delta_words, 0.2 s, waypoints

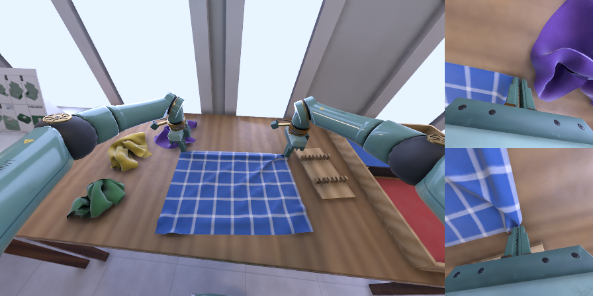R 278 474 437, -1 100 -2, 8 2 100, 2. L -174 475 470, 0 100 -2, 8 2 100, 5. Base. Head 5 45. Camera 494, 0 71 71, 100 0 0

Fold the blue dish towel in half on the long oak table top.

R up 12 near 4 tipaway 1 close 2 L up 13 near 5 tipaway 1 close 5 B500500500 E500500
